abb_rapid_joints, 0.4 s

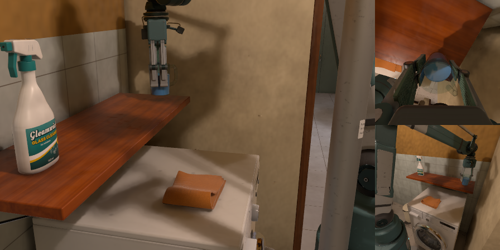R joints -13 17 106 0 91 -52, 805 173 1133, -1 -1 -100, 91 -42 -1, 72. Torso joints 76. Camera -427 777 1371, 82 -49 -29, -51 -86 -1
MoveAbsJ [-12.7,16.9,106.5,-0.2,90.7,-52.3], vmax, fine, tool0;
g_MoveTo 72.4;
Set_torso [76.1];

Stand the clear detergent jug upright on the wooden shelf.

MoveAbsJ [-12.9,18.1,108.6,0.1,90.0,-52.0], vmax, fine, tool0;
g_MoveTo 62.6;
